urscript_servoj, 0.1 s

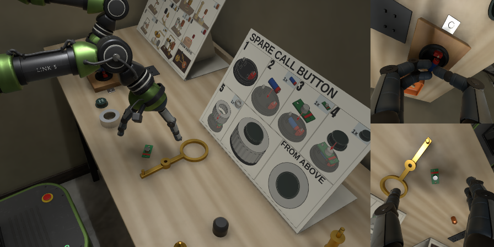R joints 12 -7 97 -21 -57 -145, 457 -336 73, -2 2 -100, -75 66 3, 126, tips 0 -75 146, 12 74 147, -12 74 147. L joints -25 24 52 16 -111 48, 473 44 40, -1 25 -97, -96 -29 -6, 1, tips 0 10 130, 12 -10 131, -12 -6 130. Torso joints 790. Base. Camera 202 -907 683, 39 62 -68, 84 -54 0
servoj([0.2177, -0.1205, 1.6966, -0.3623, -0.9999, -2.5312]) # right
rq_move(0) # right
set_thumb([0.000, -0.075, 0.146]) # right
set_index([0.012, 0.074, 0.147]) # right
set_middle([-0.012, 0.074, 0.147]) # right
servoj([-0.4302, 0.4162, 0.9002, 0.2742, -1.9326, 0.8358]) # left
rq_move(254) # left
set_thumb([0.000, 0.010, 0.130]) # left
set_index([0.012, -0.010, 0.131]) # left
set_middle([-0.012, -0.006, 0.130]) # left
set_torso([0.790])
set_base([0.000, 0.000, 0.0000])

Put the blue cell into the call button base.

servoj([-0.4303, 0.4195, 0.8898, 0.2734, -1.9256, 0.8336]) # left
set_thumb([0.000, 0.009, 0.129]) # left
set_index([0.012, -0.006, 0.128]) # left
set_base([0.000, 0.000, 0.0001])
